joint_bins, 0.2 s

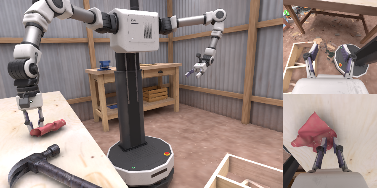R joints 101 52 66 164 31 -34, 447 -661 797, 1 0 -100, -7 -100 0, 18. L joints 105 51 119 59 -44 -11, 339 253 887, 15 -89 -43, -99 -17 0, 70. Torso joints 738. Camera 1146 -615 1035, -84 49 -22, 51 86 -6

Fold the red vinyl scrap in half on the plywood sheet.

128 128 128 127 128 129 39 128 128 128 128 128 128 186 128
